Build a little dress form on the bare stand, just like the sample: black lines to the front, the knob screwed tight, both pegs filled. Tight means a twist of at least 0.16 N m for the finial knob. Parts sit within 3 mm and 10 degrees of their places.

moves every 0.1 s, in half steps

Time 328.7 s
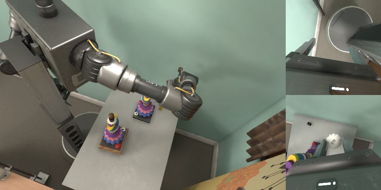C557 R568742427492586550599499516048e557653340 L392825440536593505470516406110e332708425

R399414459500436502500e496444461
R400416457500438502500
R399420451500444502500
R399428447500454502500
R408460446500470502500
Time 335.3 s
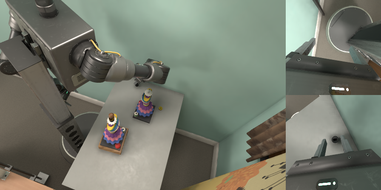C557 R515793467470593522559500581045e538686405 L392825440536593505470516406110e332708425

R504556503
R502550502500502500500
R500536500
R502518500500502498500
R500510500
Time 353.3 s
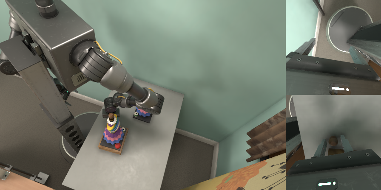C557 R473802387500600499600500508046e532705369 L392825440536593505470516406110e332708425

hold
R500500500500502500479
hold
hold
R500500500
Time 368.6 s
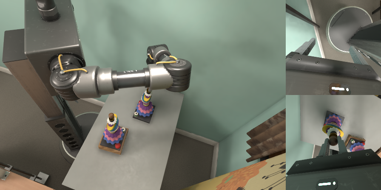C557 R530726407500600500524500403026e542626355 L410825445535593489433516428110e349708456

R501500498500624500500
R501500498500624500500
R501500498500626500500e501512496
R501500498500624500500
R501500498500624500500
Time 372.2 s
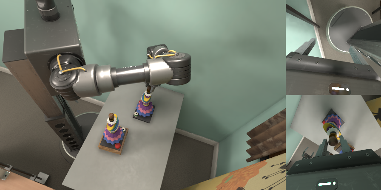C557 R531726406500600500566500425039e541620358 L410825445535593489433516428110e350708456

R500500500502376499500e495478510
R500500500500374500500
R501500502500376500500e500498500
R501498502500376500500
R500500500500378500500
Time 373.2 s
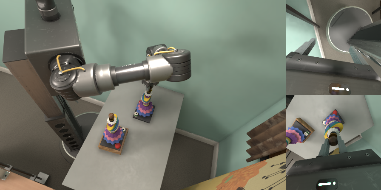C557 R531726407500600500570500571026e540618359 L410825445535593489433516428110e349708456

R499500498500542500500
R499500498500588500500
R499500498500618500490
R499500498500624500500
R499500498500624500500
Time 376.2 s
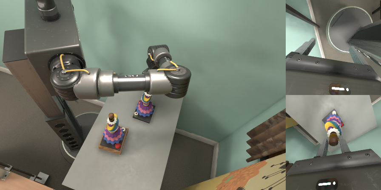C557 R531726406500600500426500568040e542632353 L410825445535593489433516428110e350708456

hold
R500500500500496500500
R500500500500460500500
R500500500500416500500e499484504
R500500500500386500500
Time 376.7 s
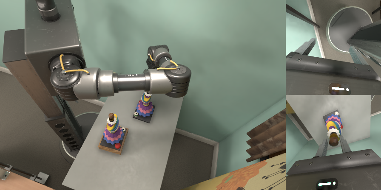C557 R531726406500600500407500537039e542631353 L410825444535593489433516428110e349708456

R499500502500378500500
R499498502500376500500e500478506
R500500500500374500500
R499500498500376500500
R499500498500376500500e498480507
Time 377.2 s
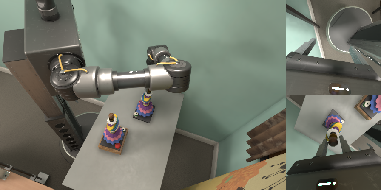C557 R531726406500600500416500445039e542627355 L410825445535593489433516428110e350708456

R500498500500374500500
R500500500500374500500
R501500502500376500500e498480507
R500500500500376500500
R500500500500376500500
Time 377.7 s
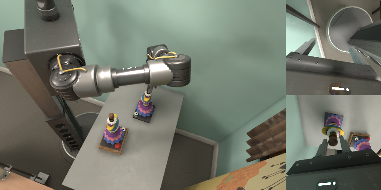C557 R531726406500600500507500400039e541622357 L410825444535593489433516428110e350708456

R500500500502374499500e496478507
R500498500502376499500
R500498500500376500500
R501500502500374500500
R500500500500374500500e500500500
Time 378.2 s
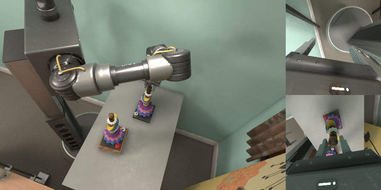C557 R531726406500600500591500459039e540618360 L410825444535593489433516428110e350708456

R500500500500376500500
R500500500500376500500
R500500500500376500500e501506498
R500500500500378500480
R500500500500414500500
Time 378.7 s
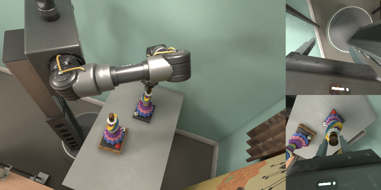C557 R531726406500600500575500566032e540618359 L410825444535593489433516428110e350708456

R502500499500458500500
hold
R498500499500502500500
R498500499500540500500
R498500499501584502490
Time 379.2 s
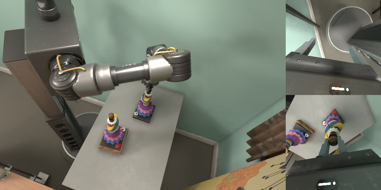C557 R531726407500600500579500561026e540618360 L410825445535593489433516428110e349708456

R498500499501616502500e504518491
R498500501500624500500
R500500500500624500500
R500500500500624500500
R500500500500624500500e504516491
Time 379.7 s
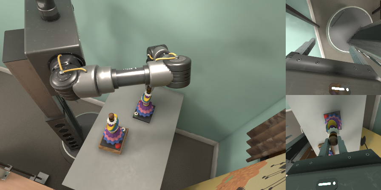C557 R531726407500600500592500462026e541623357 L410825445535593489433516428110e350708456

R500500500500626500500
R500500500500626500500
R500500500500624500500e502514493
R502500499500624500500
R501500498500624500500
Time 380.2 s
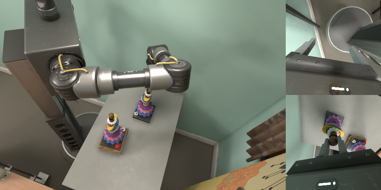C557 R530726407500600500511500401026e542627355 L410825445535593489433516428110e350708456

R501500498500624500500
R501500498500624500500
R501500498500624500500e501512496
R501500498500624500500
R501500498500626500500e499508496
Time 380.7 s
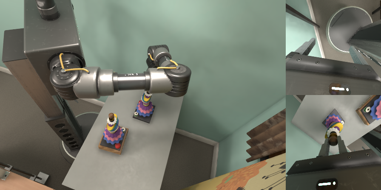C557 R531726407500600500418500442026e542631353 L410825445535593489433516428110e350708456

R501500496500624500500e499498498
R501500496500624500500
R499500496500624500500e499504498 Le498500501
R499500496500626500500e499504498
R499500496500622500500e499488504
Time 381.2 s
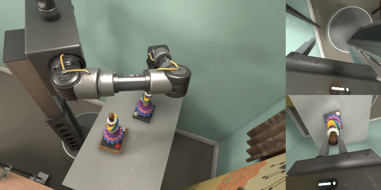C557 R531726407500600500410500544026e542632353 L410825445535593489433516428110e349709456

R499500496500586500500
R499500496500540500500
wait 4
R499500498500500500500
hold
hold
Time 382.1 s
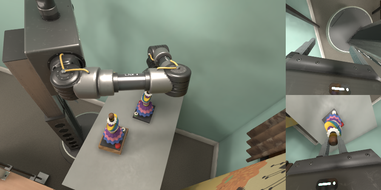C557 R531726407500600500426500567026e542631353 L410825445535593489433516428110e350708456

hold
R500500500500500500500
hold
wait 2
R500500500500500500514
R500500500500500500513
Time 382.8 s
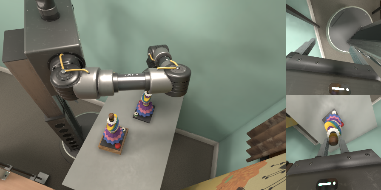C557 R531726407500600500426500568038e542631353 L410825444535593489433516428110e350708456

hold
hold
R499500498500488500500
R499500498500444500500
R499500498500400500500
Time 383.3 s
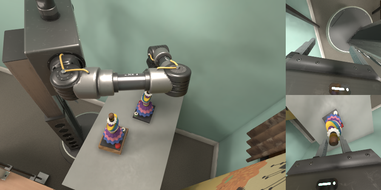C557 R531726407500600500418500557039e542631353 L410825445535593489433516428110e350708456

R498500499500376500500e497480511
R498500499500374500500
R500498500500372500500
R500500500500372500500
R500500500500372500500e497478511
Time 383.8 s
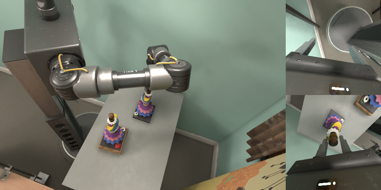C557 R531727407500600500416500445039e542627355 L410825445535593489433516428110e350708456

R500500500500372500500
R500498500500372500500
R500500500500372500500e498480507
R500498500500372500500
R499500498500372500500
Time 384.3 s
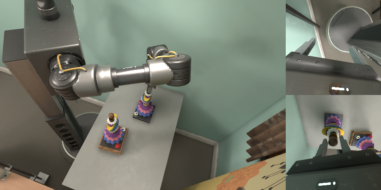C557 R531726406500600500511500401039e541622358 L410825445535593489433516428110e350708456

R500500500500372500500e495478512
R500500500502372499500
R500500500500372500500
R500498500500372500500e500498500
R501500502500374500500
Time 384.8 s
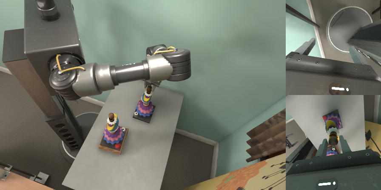C557 R530726407500600500593500464039e540618360 L410825445535593489433516428110e350708456

R500500500502374499500
R502500499500372500500e502502493
R500500500500372500500
R500500500500372500500e500504500
R500500500500384500480e501504498
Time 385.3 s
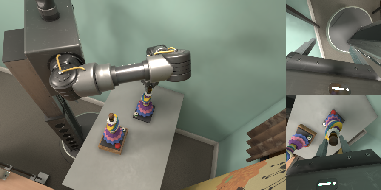C557 R531726407500600500575500566039e540618360 L410825444535593489433516428110e350708456

R498500501500424500500
hold
hold
hold
hold
R499500498500512500500
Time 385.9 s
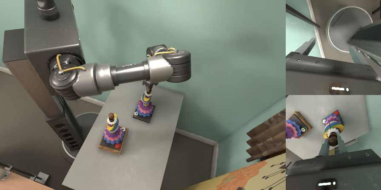C557 R531726407500600500558500581026e541619359 L410825445535593489433516428110e350708456

R499500498500554500490
R499500498500596500500
R499500498501622502500
R499500498501628502500e504518486
R499500498500628500500
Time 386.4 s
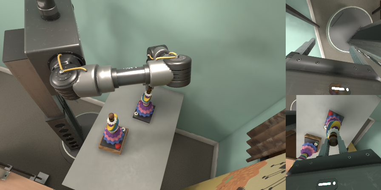C557 R531726407500600501598500519026e541623357 L410825445535593489433516428110e350708456

R499500498498628501500
R499500498498630501500
R499500498500630500500e502514493
R499500498500628500500
R499500498500626500500
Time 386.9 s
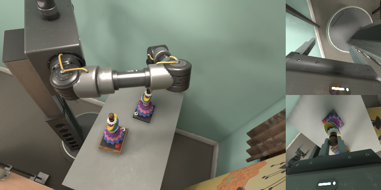C557 R531727407500600500569500428026e542627355 L410825445535593489433516428110e350708456

R499500498500628500500
R499500498500628500500
R499500498501630502500e502514491
R499500498501628502500
R499500498500628500500e499510496
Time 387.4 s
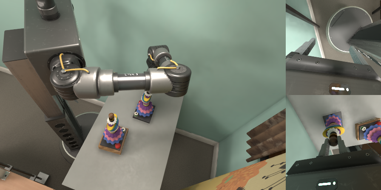C557 R531727407500600500458500409026e542631353 L410825445535593489433516428110e350708456

R499500498500628500500e501498502 Le498500501
R499500498500628500500
R499500498500628500500e499506498 Le498500499
R499500498500628500500e500496500
R499500498500628500500e499488504
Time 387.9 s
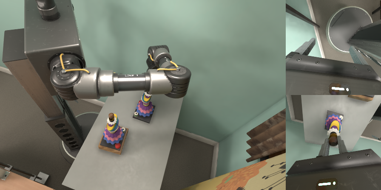C557 R531727407500600500400500496026e542632353 L410825445535593489433516428110e350708456

R499500498500628500500
R499500498500616500500
R499500498500576500500
hold
R499500498500506500500
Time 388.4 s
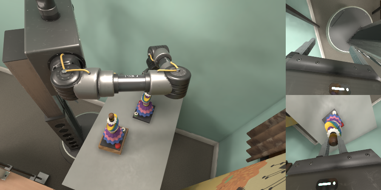C557 R531727407500600500426500567026e543633353 L410825445535593489433516428110e350708456

hold
hold
R499500498500498500514
R499500498500498500513
hold
hold
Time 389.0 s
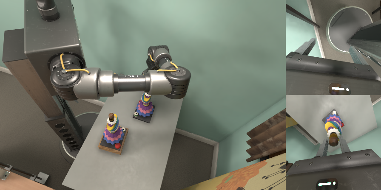C557 R531727406500600500426500567036e543634352 L410825445535593489433516428110e350708456

R500500500500490500500
R501500502500448500500
R501500502500404500500e500482506
R500500500500378500500
R500498500500374500500
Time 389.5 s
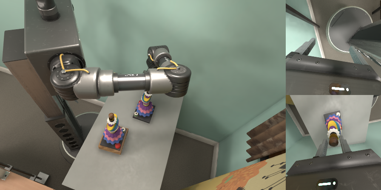C557 R531727406500600500402500519039e542631353 L410825445535593489433516428110e350708456

R500498500500374500500e497480511
R500500500500374500500
R500500500500374500500
R498500501500374500500e497480511
R500500500500372500500
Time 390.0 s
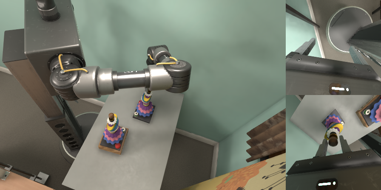C557 R531727407500600500437500423039e542627355 L410825444535593489433516428110e350708456

R500498500500374500500
R500500500500372500500e498480507
R500500500500374500500
R500500500502374499500
R500500500502374499500e496476507
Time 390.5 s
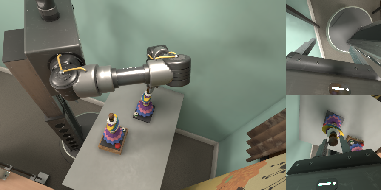C557 R531727407500600500539500408039e541622358 L410825445535593489433516428110e350708456

R499498498500374500500
R500498500500374500500
R499500502500374500500e498494507
R500500500500374500500e501502498
R500500500500374500500
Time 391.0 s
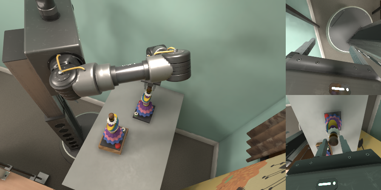C557 R530727407500600500598500480039e540618360 L410825445535593489433516428110e350708456

R502500499500374500500
R502500499500372500500e500504500
R500500500500372500500
R498500501500374500500
R500498500500386500480
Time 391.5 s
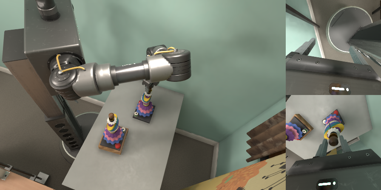C557 R531727407500600500555500584039e540618360 L410825444535593489433516428110e350708456

R500500500500428500500
R500500500500470500500
hold
hold
hold
hold
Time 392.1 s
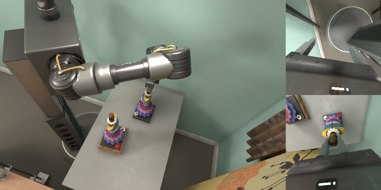C557 R531727407500600500525500597026e540617361 L410825445535593489433516428110e350708456

R499500498500500500490
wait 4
R499500498500506500500
R499500498500542500500
R499500498500582500500e504508491
R499500498501606502500
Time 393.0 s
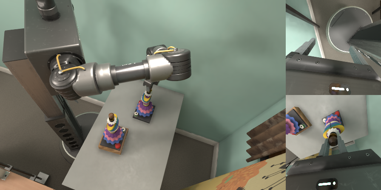C557 R531727407500600500557500582026e540618360 L410825445535593489433516428110e350708456

R499500498501612502500
R499500498500614500500
R499500498500612500500e504514491
R499500498500612500500
R499500498500612500500
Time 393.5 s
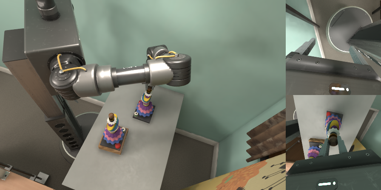C557 R531727407500600500600500499026e541622358 L410825445535593489433516428110e350708456

R499500498500614500500
R499500498500612500500
R499500498500612500500e502514493
R499500498500612500500
R499500498500614500500
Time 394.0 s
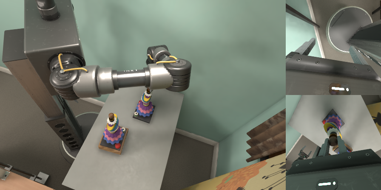C557 R531727407500600500556500417026e542626355 L410825445535593489433516428110e350708456

R499500498500612500500
R499500498500612500500e501514496
R499500498500612500500
R499500498500612500500
R499500498500612500500
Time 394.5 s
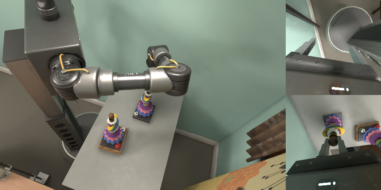C557 R531727407500600500465500406026e542631354 L410825445535593489433516428110e350708456

R499500498500612500500e501512496
R499500498500608500500
R499500498500584500500
R499500498500560500500
R499500498500544500500e501490502
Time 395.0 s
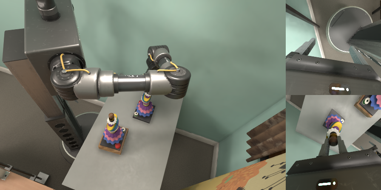C557 R531727407500600500411500454026e543634353 L410825445535593489433516428110e350708456

R499500498500540500500e500478506
R499500498500538500500
R499500498500538500500
R499500498500538500500
R499500498500540500500
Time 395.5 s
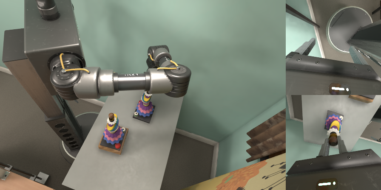C557 R531727407500600500401500485026e542632353 L410825445535593489433516428110e350708456

R499500498500540500500
R499500498500538500500
R499500498500530500500
R500500500500490500500
hold
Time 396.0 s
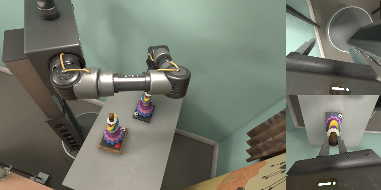C557 R531727407500600500400500499026e542633353 L410825445535593489433516428110e350708456

hold
hold
hold
R500500500500504500500
R500500500500510500500
R500500500500516500500
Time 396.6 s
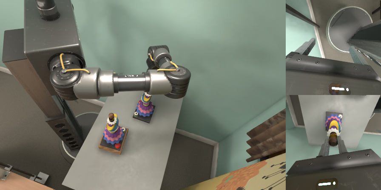C557 R531727407500600500400500501026e542633353 L410825444535593489433516428110e350708456

R500500500500518500500
R500500500500514500500
hold
hold
hold
R500500500500502500524
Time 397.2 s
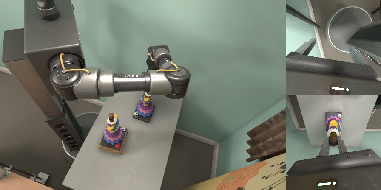C557 R531727407500600500400500508026e542634353 L410825444535593489433516428110e350708456

hold
hold
hold
hold
hold
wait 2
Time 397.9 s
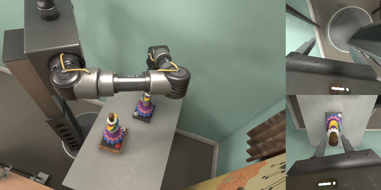C557 R531727407500600500400500509050e542634353 L410825444535593489433516428110e350708456

R500486500e501472502
R498470501e498454507
R492444500e497438503
R476426505500500500508e494432502
R440430509e487424527
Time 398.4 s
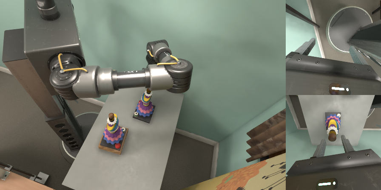C557 R529717407500600500400500509050e542623353 L410825445535593489433516428110e350708456

R404454515500500500510e485442548
R388478516e487470562
R397496517e489498563
R427504513e490504553
R452506507
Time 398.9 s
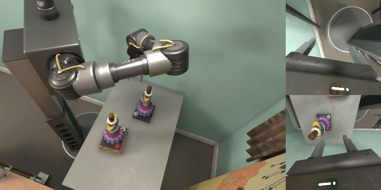C557 R506712411501600500400501509060e539616367 L410825445535593489433516428110e350708456

R480502502
hold
hold
hold
hold
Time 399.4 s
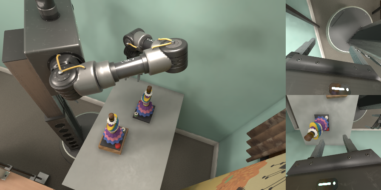C557 R504712411500600500400500509060e538616369 L410825444535593489433516428110e350708456

hold
hold
hold
hold
hold
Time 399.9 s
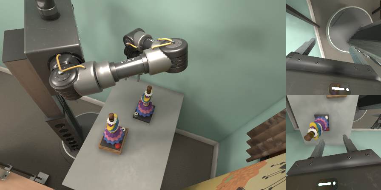C557 R504712411500600500400500509060e538616369 L410825444535593489433516428110e350708456

hold
